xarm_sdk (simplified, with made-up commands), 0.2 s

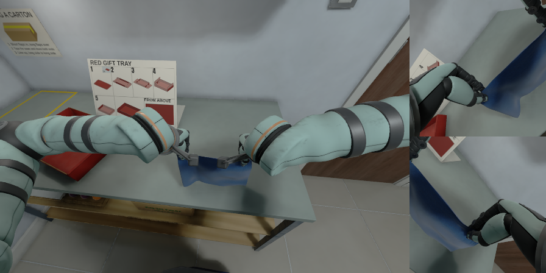R 439 -49 949, 0 0 -100, 100 7 0, 0, tips 13 27 104, 18 38 104, 5 41 105. L 437 117 951, 0 0 -100, -100 7 0, 0, tips 12 -30 105, 18 -42 105, 2 -42 105. Base. Head 8 36. Camera 179 12 1311, 67 11 -73, 14 -99 -3
right.set_servo_cartesian([439.4, -49.1, 949.2, -180.0, 0.0, 94.0])
right.set_gripper_position(0)
right.move_thumb(12.8, 26.8, 104.2)
right.move_index(18.3, 37.6, 103.9)
right.move_middle(5.4, 40.8, 105.4)
left.set_servo_cartesian([436.5, 117.3, 951.4, 180.0, 0.1, -93.9])
left.set_gripper_position(0)
left.move_thumb(11.8, -29.8, 105.1)
left.move_index(17.7, -41.7, 105.3)
left.move_middle(1.8, -41.9, 105.4)
base.move(0.0, 0.0, 0.0)
head.move(7.9, 36.1)

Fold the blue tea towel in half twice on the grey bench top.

right.set_servo_cartesian([438.7, -50.1, 955.8, -180.0, 0.1, 94.0])
right.move_thumb(14.4, 45.8, 97.1)
right.move_index(15.3, 26.0, 97.7)
right.move_middle(4.0, 34.0, 101.7)
left.set_servo_cartesian([436.5, 118.6, 957.8, 179.9, 0.1, -93.9])
left.move_thumb(14.4, -52.5, 96.3)
left.move_index(15.9, -26.2, 97.5)
left.move_middle(3.6, -34.8, 101.6)
base.move(0.0, -0.1, 0.0)
